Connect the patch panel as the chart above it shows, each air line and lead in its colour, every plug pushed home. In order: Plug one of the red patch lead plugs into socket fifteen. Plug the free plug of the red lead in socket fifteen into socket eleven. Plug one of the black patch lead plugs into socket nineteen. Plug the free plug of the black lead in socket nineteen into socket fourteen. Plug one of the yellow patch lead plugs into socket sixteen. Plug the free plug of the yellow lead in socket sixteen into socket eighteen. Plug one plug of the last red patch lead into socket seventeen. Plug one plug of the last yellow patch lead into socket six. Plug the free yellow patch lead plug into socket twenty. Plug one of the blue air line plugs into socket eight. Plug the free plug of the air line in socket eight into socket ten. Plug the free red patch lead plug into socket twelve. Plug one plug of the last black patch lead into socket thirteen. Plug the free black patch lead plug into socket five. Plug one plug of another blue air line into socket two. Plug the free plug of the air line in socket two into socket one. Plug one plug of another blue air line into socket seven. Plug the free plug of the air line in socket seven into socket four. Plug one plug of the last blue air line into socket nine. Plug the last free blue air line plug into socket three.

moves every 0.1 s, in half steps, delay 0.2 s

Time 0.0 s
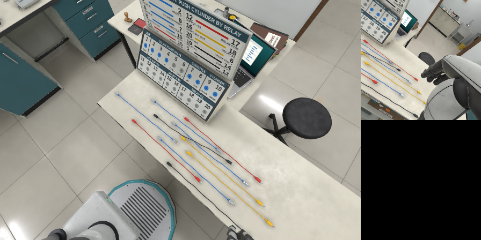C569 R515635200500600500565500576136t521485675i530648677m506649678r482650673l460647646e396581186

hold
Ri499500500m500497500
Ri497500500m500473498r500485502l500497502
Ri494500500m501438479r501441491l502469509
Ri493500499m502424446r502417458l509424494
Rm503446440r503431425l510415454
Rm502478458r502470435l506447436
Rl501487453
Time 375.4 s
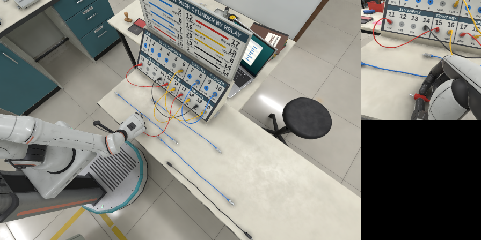C569 R415727331470589533574501567000t525551654i526580656m509563594r486559584l470558576e360584280

R500482500r500501497l500501498
R499480498m500500498r500502498
R497484499
R498492501
hold
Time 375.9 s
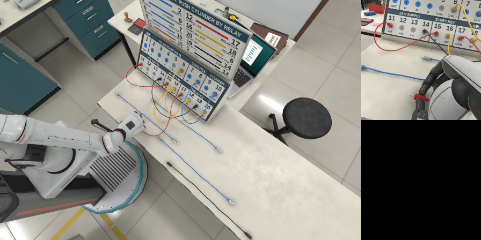C569 R415722331470589533575501567000t524552654i526580656m509564589r486561580l469560573e355582280

hold
hold
R499492503496502501500
R498484507490506502500
R498478511486506503500t501507497i501493497r500500499
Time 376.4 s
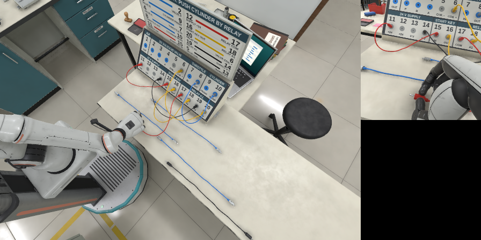C569 R415722331469590532575502566000t524552654i526580656m509564589r486561580l469560573e354582280

R498474511485506501500t502509496i502491496
R498474511485508501500t502510495i502490495
R496476512485508501500t502512494i502489494
R498478511488506502500t502513494i502488494
R498478511488506502500t502515493i503486493
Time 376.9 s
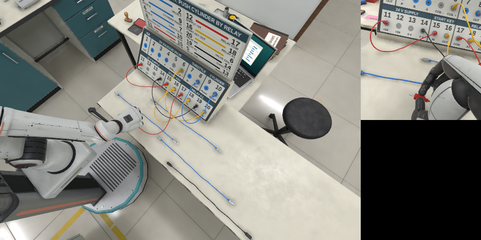C569 R415716334469592522579512560000t525552654i526579656m509564589r486561580l469560572e342579281

R498480511488506502500
R500480511489506500500
R500480511490506502500
R499480513490506502500
R499482513490506502500
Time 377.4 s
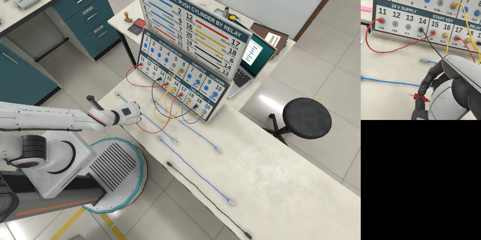C569 R414711337468594515583520553000t525552655i528579657m509564589r486561580l469560572e336578280

R499482513492508501500
R499482513492508501500
R499482513492508501500
R499484515490508502500
R498482518489510500500
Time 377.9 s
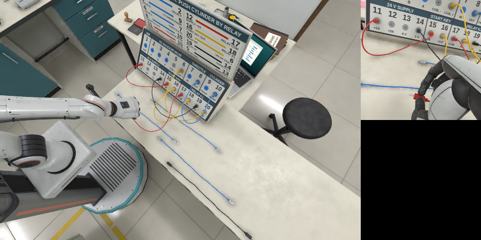C569 R414706340468594509586525545000t525552655i528579657m509564589r486561580l469560572e332578279

R498482518491510499500
R499482520492512501500
R498480522492512501500
R499480524491514499500
R499480526489516500500
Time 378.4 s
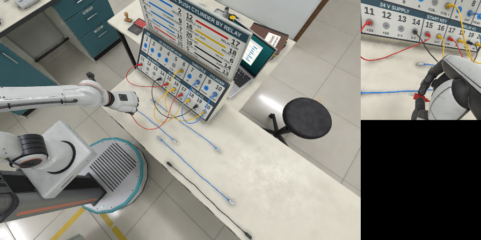C569 R414701345468595504590529533000t525552655i528579657m509564589r486561580l469560572e332578279

R498480529489518500500
R500478532489520500500
R499478537489520500500
R501478542489522498500
R502478544489526498500t503515492i501486492
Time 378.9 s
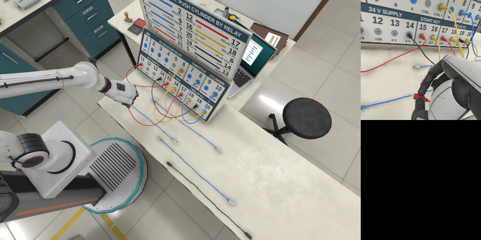C569 R414695354469595500594531513000t525553655i528579657m509564589r486561580l469560572e334578282

R502482544490526497500
R503486546490526497500
R505488545491526499500
R506490545493526498500
R506492545493526498500
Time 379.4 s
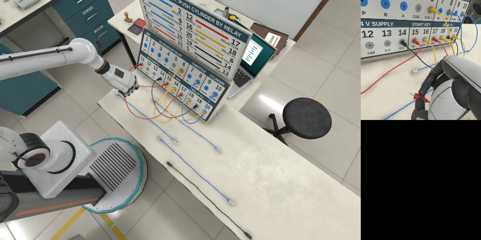C569 R415691366472596499595528485000t525553655i526579657m509564589r486561580l469560572e341580292

R509494546495526498500
R509496546495526498500
R508500544495526498500
R511504545497526497500
R512508549497528497500
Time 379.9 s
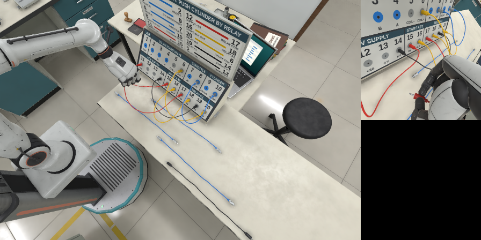C569 R418689378474597500589524462000t525553655i526579657m509564589r486561580l469560572e347584303

R515514550497528497500
R517524549496526495500
R519532549497524497500
R521540550499522496500
R524546546500520496500
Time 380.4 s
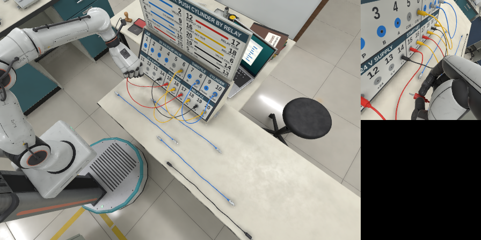C569 R423695394478598502575518437000t525552655i526579657m509564589r486561580l469560572e358596324

R522546541500516496500
R518534530501512497500
R512522519501508497500
R507508508
hold
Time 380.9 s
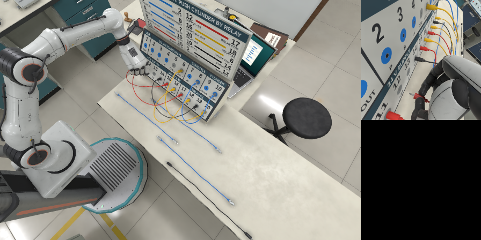C569 R428706404482598504566515426000t525553655i526579657m509564589r486561580l469560572e364609336

Rt502513494i502488494
Rt502509496i502492496m500501499r500501499l500500499
Rt501507497i501494497
hold
R499498496l501500500
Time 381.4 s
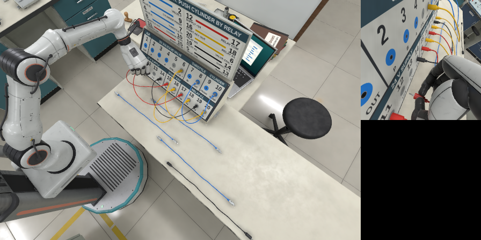C569 R429706404482598505566515427000t525552655i526579657m509564589r486561579l468560572e364609336

hold
hold
hold
R502500499
R505502502
R508504503497498499500
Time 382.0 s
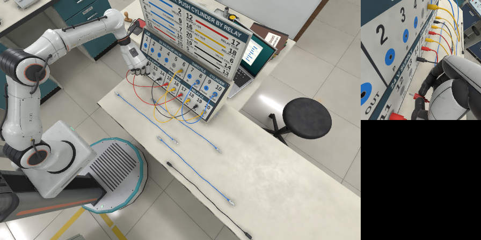C569 R429706404482598505566515427000t525552655i526579657m509565588r486562579l469560572e364609336

R510504505
R508502505497498499500
R505502502
hold
hold
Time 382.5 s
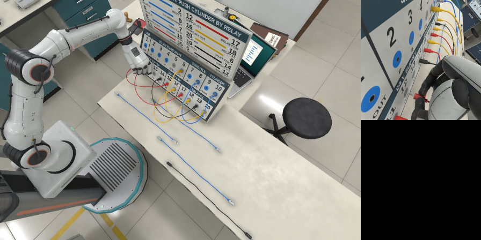C569 R431707406483598502567513427000t525552655i526579657m509565588r486562579l469560572e365612339

hold
R500500500t502510495i502491495m500499501r499500501l500500501
Rt502511495i502490495
R502500499t502512494
R503500501r500500499
R503500501
